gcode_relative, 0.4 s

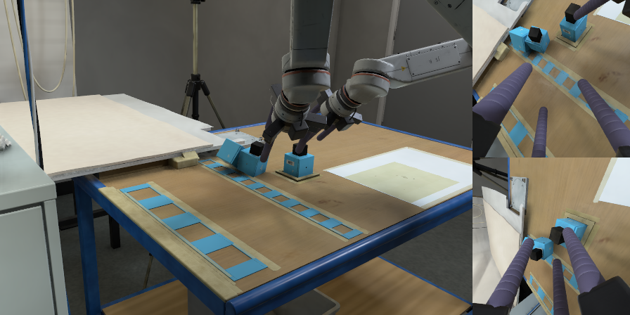R 748 -103 128, 71 0 -70, -35 -86 -36, 58. L 670 89 147, 57 -30 -76, -63 -75 -18, 88. Camera -26 756 435, 74 -59 -32, -61 -79 3

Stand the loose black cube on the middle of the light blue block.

T1 G91 G1 X-25.4 Y-0.3 Z35.8
